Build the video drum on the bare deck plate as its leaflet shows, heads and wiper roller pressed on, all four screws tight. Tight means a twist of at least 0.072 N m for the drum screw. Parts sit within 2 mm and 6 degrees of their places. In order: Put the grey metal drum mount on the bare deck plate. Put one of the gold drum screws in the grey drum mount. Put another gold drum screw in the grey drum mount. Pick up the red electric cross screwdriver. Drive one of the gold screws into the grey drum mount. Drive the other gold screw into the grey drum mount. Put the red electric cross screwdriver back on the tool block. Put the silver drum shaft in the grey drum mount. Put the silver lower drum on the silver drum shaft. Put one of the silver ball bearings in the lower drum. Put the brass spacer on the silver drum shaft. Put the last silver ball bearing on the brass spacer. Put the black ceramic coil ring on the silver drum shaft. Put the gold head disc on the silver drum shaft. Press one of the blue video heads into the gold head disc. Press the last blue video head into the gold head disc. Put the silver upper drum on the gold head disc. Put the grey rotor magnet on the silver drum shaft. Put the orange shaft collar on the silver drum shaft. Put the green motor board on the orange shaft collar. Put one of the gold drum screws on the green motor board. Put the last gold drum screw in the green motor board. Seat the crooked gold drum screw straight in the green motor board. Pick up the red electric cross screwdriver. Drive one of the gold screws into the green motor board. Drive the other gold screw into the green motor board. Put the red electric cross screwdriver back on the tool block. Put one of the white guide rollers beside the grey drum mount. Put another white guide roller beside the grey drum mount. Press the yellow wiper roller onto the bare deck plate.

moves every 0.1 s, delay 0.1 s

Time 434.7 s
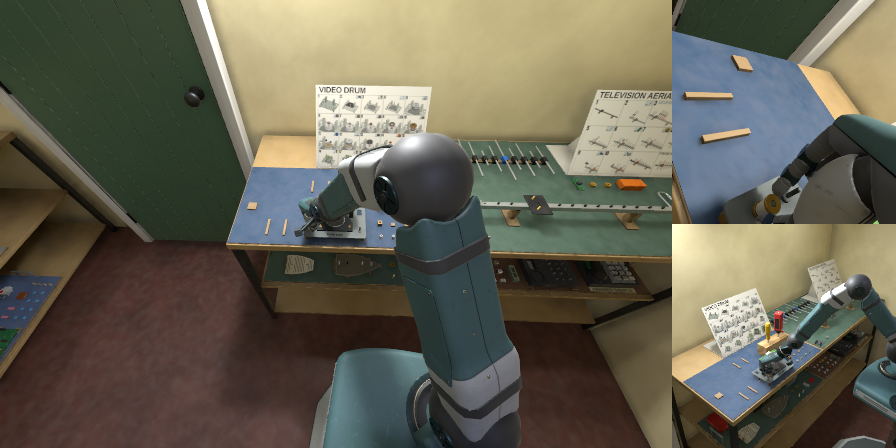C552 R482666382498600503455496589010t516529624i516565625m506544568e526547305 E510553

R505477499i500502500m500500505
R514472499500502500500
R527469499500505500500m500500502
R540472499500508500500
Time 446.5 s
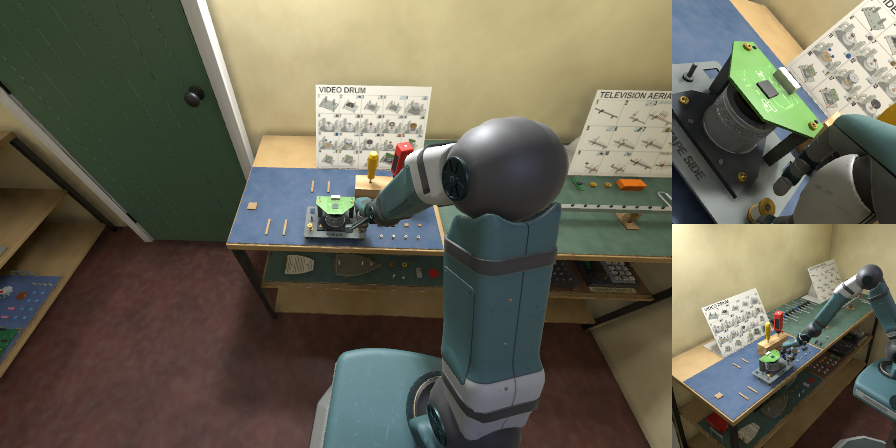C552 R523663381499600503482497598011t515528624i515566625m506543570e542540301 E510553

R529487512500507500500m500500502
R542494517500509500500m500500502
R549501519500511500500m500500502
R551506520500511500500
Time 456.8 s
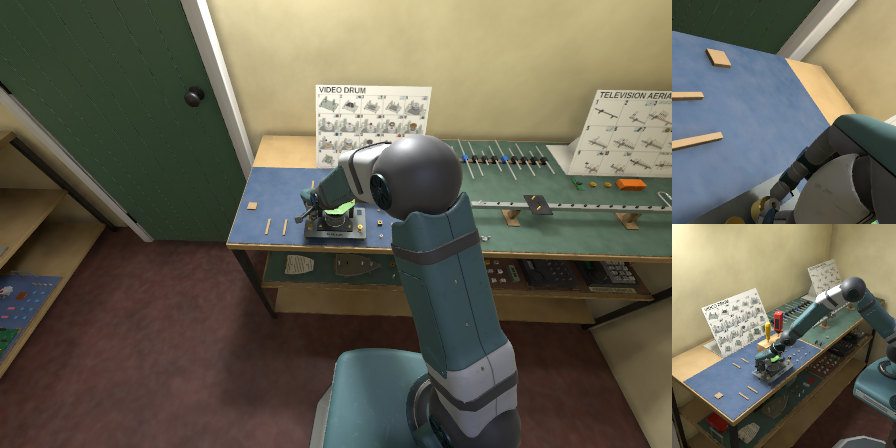C552 R483667392499600503458497591006t516532624i516560625m507545563e525551311 E510553

hold
R500496500t500499500
R500490500t500501500
R501483499t499488500i499513500m500498503
R502477497t499478501i499524501m500499507
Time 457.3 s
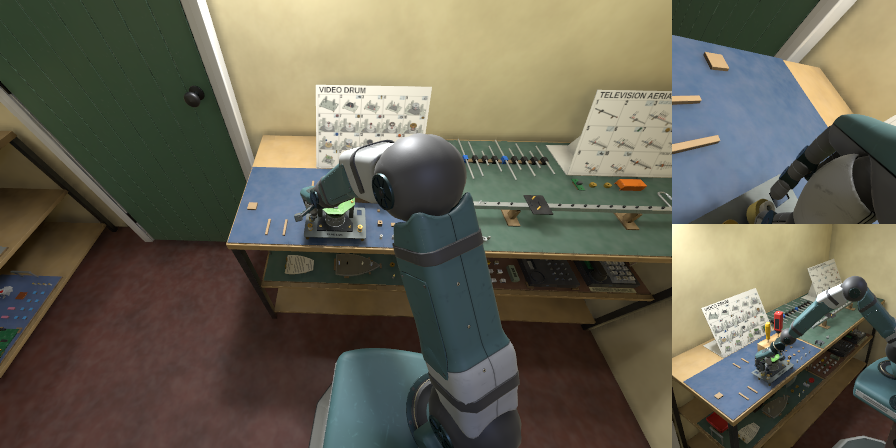C552 R483663392499600503458497591010t516529624i516563625m507544564e526549309 E510553

R503473494t499479500i499521500m500499507
R504471492t500487500i500512500m500500506
R504470491499500499500m500500505
R505470490i500502500
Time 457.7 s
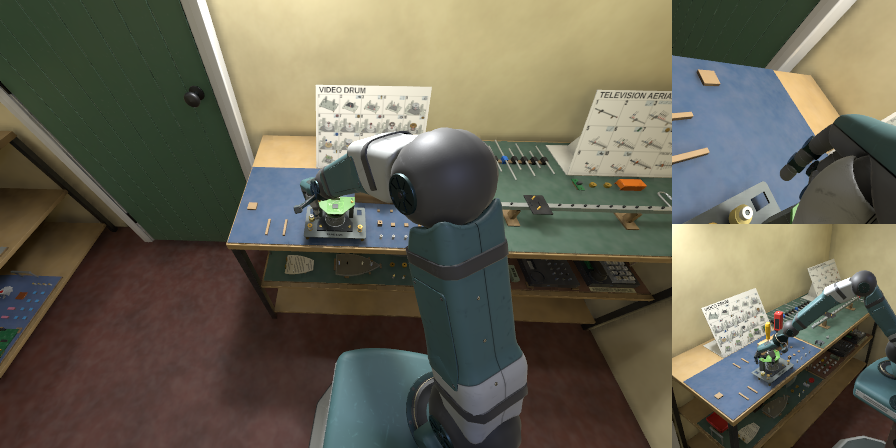C552 R485651389499600503458497591040t515509624i515584626m507543572e529543301 E510553

R505470489499500499500
R506470489
R505470490499500499500
R505471490498500499500
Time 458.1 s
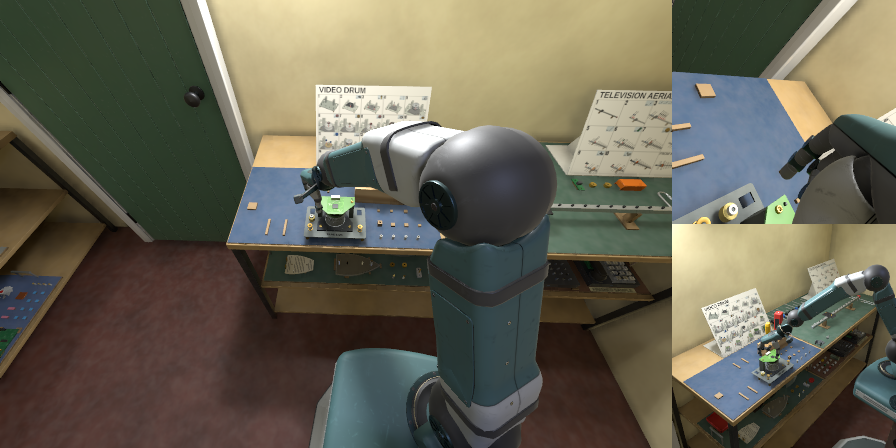C552 R487638384499600502458498591041t515508624i515585626m507543574e534537292 E510553

R505475490
R504481492
R502489496
R501496499
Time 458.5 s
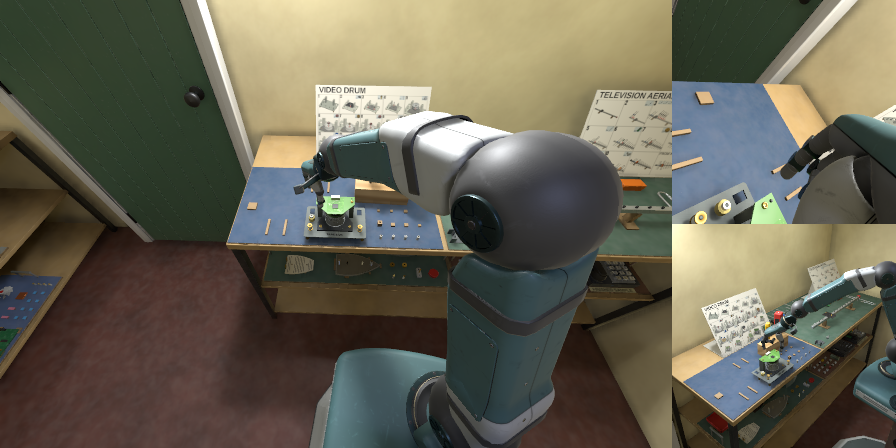C552 R488629381500600501458500591041t515508624i515585626m507543574e536534286 E510553

hold
hold
hold
hold
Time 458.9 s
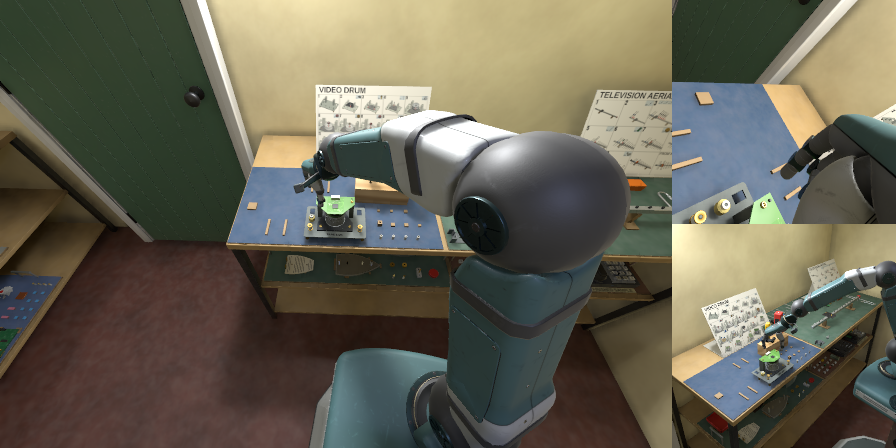C552 R489629381500600500458500591041t515508624i515585626m507543574e536534286 E510553

hold
hold
hold
hold
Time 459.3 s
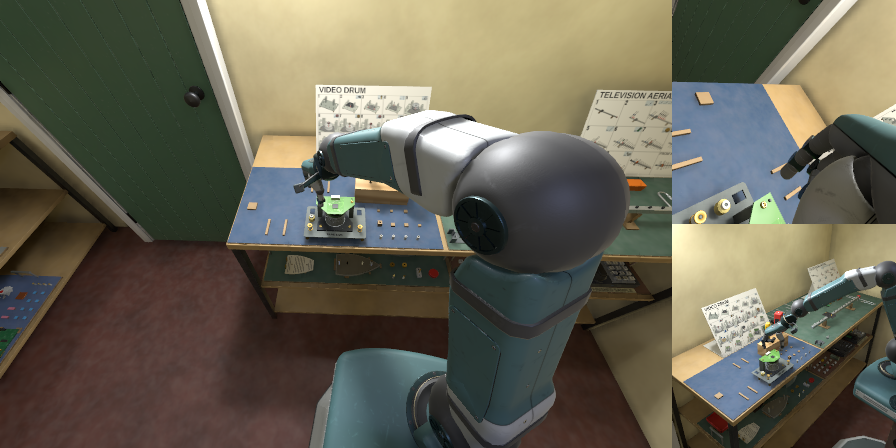C552 R489629381500600500458500591041t515508624i515585626m507543574e536534286 E510553

done
